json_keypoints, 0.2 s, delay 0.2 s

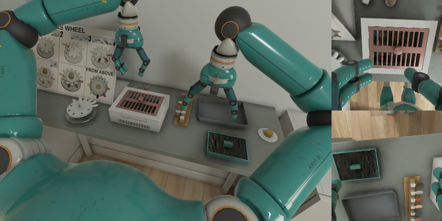R 410 -157 978, 0 0 -100, 0 100 0, 126, tips 0 -75 146, 12 74 147, -12 74 147. L 494 127 1000, 0 1 -100, 2 -100 -1, 44, tips 0 34 145, 12 -28 146, -12 -28 146. Base. Camera -19 -130 1326, 73 17 -67, 28 -96 6
{"right": {"points": [410.1, -157.0, 1098.2, 410.4, -230.2, 978.2, 410.4, -84.1, 978.1], "thumb": [0.0, -74.9, 145.6], "index": [11.5, 73.6, 146.7], "middle": [-11.5, 73.6, 146.7]}, "left": {"points": [494.6, 126.7, 1120.4, 495.0, 95.2, 1000.2, 493.9, 159.5, 1000.6], "thumb": [0.0, 33.6, 145.0], "index": [11.5, -27.8, 145.8], "middle": [-11.5, -27.8, 145.8]}, "base": [0.0, 0.0, 0.000]}

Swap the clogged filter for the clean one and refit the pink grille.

{"right": {"points": [410.1, -157.1, 1098.3, 410.4, -230.2, 978.3, 410.4, -84.1, 978.2]}, "left": {"points": [495.5, 104.2, 1086.7, 495.7, 70.9, 966.8, 494.0, 137.0, 966.7], "thumb": [0.0, 32.6, 146.0], "index": [11.5, -30.8, 146.9], "middle": [-11.5, -30.8, 146.9]}}
